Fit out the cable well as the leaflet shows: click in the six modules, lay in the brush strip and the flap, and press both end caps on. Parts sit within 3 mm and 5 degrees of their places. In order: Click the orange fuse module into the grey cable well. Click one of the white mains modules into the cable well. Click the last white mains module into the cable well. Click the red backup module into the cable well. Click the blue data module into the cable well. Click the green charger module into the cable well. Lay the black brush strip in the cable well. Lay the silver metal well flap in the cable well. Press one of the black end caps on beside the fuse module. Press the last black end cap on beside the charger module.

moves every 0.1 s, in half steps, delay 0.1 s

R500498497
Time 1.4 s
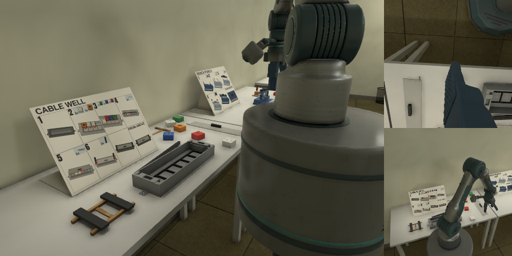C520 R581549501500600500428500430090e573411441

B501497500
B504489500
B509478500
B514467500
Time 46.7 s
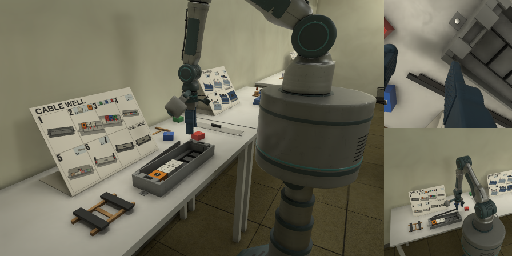C520 R498597507500600500475500403058e520440496

R514500556500536500500
R514500556500536500500
R513500557503536501500
R512500556503536501500
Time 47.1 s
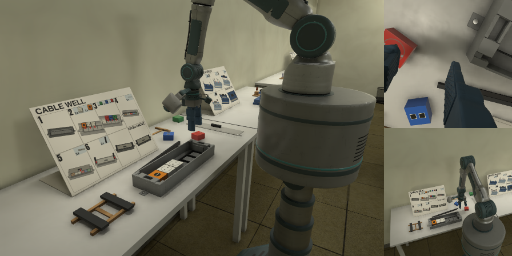C520 R500597518500600500451500413058e524442504

R511500556500536500505
R508504552500534500500
R508508547500530500500
R506516534503522500500
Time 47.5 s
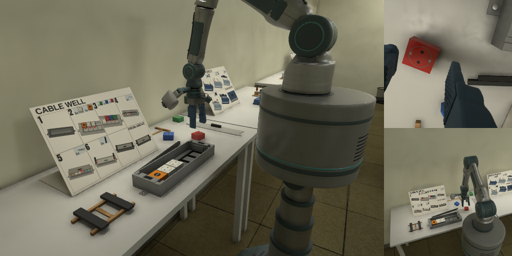C520 R501599529500600500431500427064e526444511

R507522521503514500496
R504528510500508500500
R502526504
R501520501
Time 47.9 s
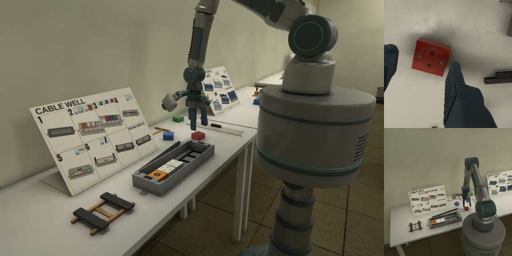C520 R502604532500600500426500433059e525449514

R500512500
R501504499
hold
hold
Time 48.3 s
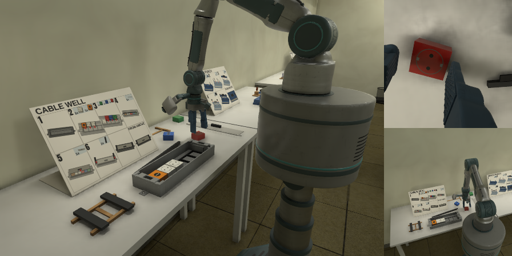C520 R502606532500600500426500432060e525451515

hold
R501504499
R503512500
R503518500
R501518499
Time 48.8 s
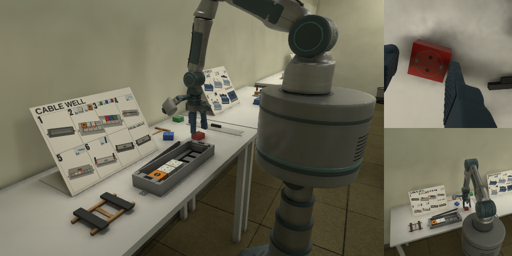C520 R502609532500600500426500432060e524453515

R501516499
R501512499
hold
R501500499
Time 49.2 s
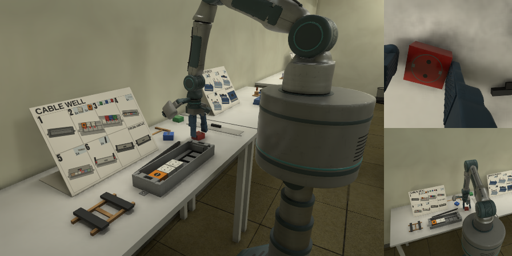C520 R502612532500600500426500432060e523455516

R501498499501500501476
hold
hold
hold
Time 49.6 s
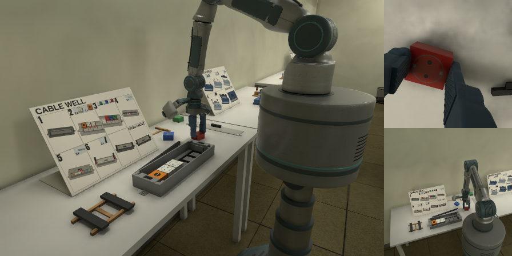C520 R502610533500600501426501433040e523454515

hold
hold
hold
R500500497
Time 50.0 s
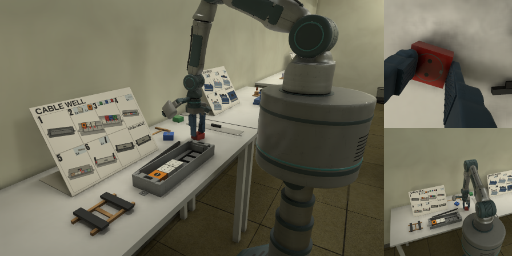C520 R502610532501600502426502433039e523454515

R500494497
R500488497
R501482499
R501498499500500500500
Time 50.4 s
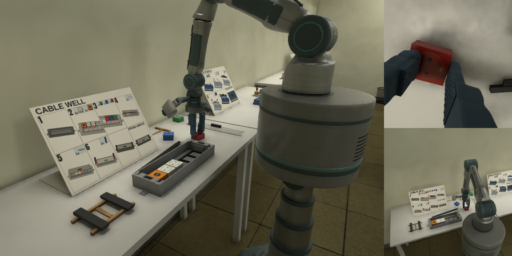C520 R502609532500600501426500432036e524453515

hold
hold
R503496500
hold
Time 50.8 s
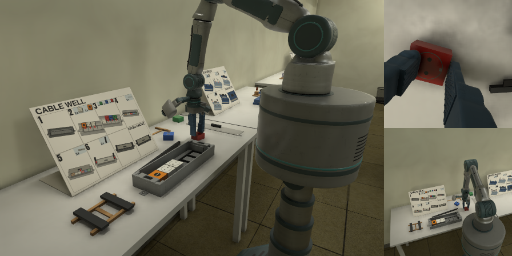C520 R502610532500600501426501432036e523454515

R503498500500500500524
hold
R501498499
hold
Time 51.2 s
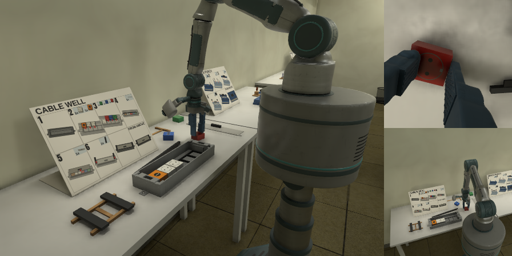C520 R502610532500600501426501432062e523454515

hold
hold
R501500499
R501504499
R501508499
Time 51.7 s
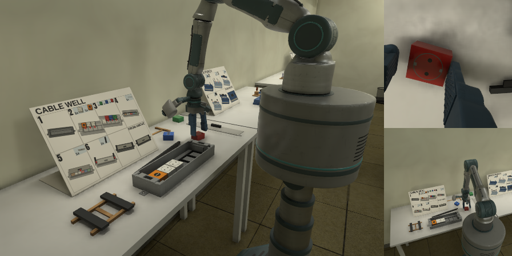C520 R502610532500600501426501432060e523454515

R500510500
R500510500
R500508500
hold
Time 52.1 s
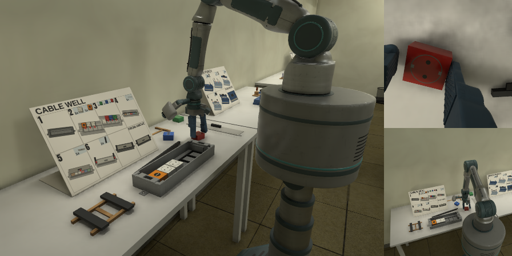C520 R502613532500600501426501432060e522456516

hold
hold
R501498499500500500476
hold
hold
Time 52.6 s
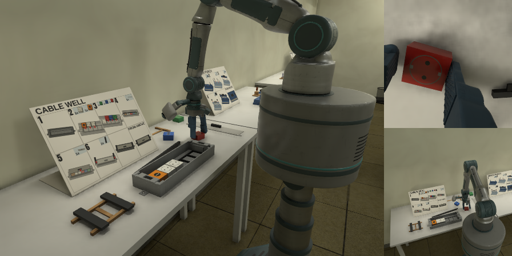C520 R502613532500600501426501432049e522456516

R503498500
hold
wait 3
R503490500
R503480500
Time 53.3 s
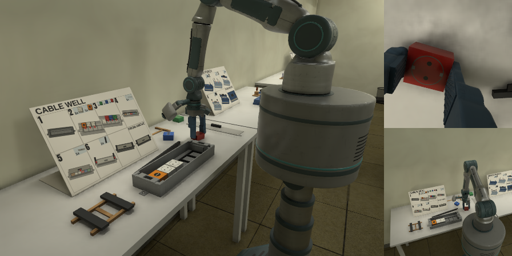C520 R502612532500600501426501432049e522456516

R503464500
R501450499
R500438497
R501434493499496501500
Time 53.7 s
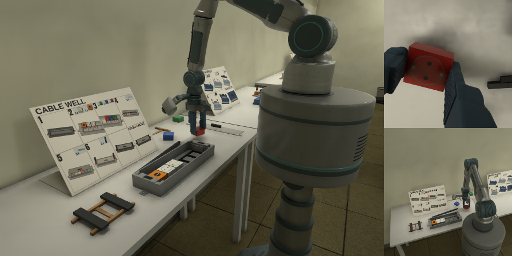C520 R502604532500600501426501432049e525448513

R502444486499490501500
R502460477500482500500
R500478466500476500500
R497488456499470499500
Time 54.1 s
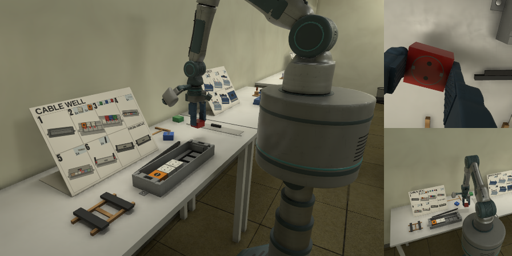C520 R502595528499600501435500424049e528441509

R496494453499466498500
R496498452500464500500
R495500453500464500500
R495500452500464500500
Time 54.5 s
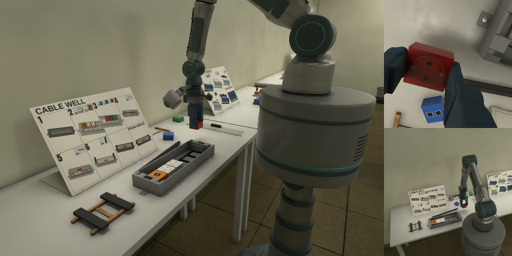C520 R501595518500600501455500410049e525439503

R496500451500464500500
R496500450500464500500
R498498450498464501500
R499496451498464501500
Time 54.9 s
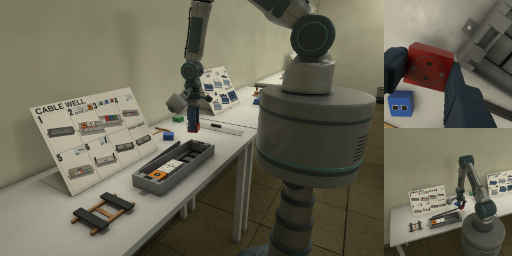C520 R499595508500600501480500402049e522439497

R498494451500464500500
R497494450500464500500
R497496450500464500500
R498498452500464500500
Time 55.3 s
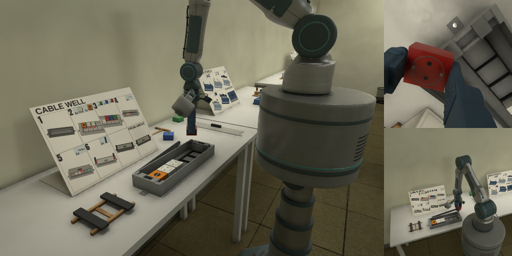C520 R498595498500600501506501400049e519438489

R499498454500464500500
R498498453498464500500
R499498453498464500500
R500498452500464500500
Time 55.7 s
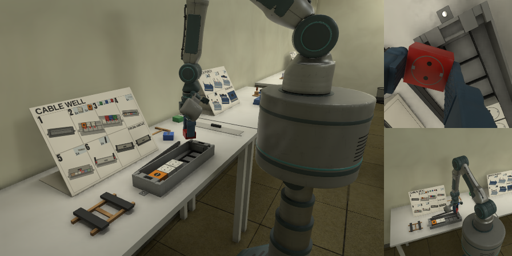C520 R498595488500600500531500405049e517437482

R499498451500464500500
R498498452500464500500
R499500453500464500500
R499500453500464500500
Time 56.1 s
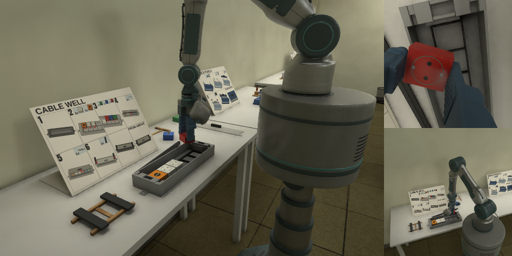C520 R497595479500600501555501416049e515437475

R499498451500464500500
R499498452499464502500
R500498452499464502500
R498502453500466500500
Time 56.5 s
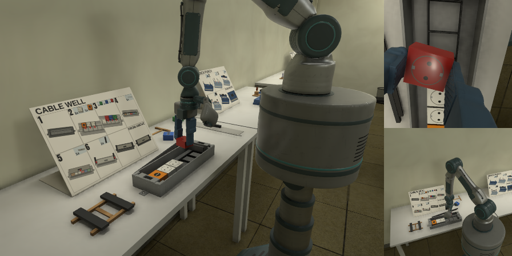C520 R496595469499600500575501433049e514437467

R498510462500474500500
R496520472500480500500
R498528487
R502534496500494500500
